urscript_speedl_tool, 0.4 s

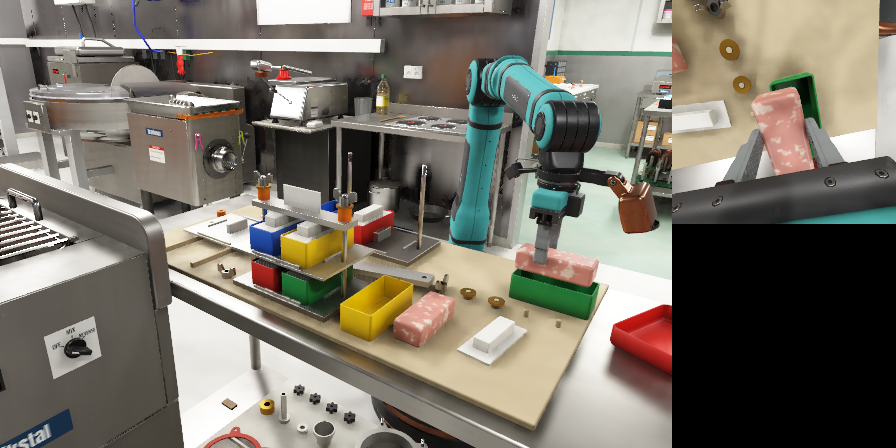R 382 345 808, 0 100 0, 62 0 79, 52. Base. Camera 465, 0 34 94, 100 -1 0

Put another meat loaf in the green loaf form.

speedl(in_tool([0.000, 0.024, 0.011, 0.00, 0.00, 0.00]), a=5)
rq_move(159)
set_base([0.000, 0.000, 0.000])
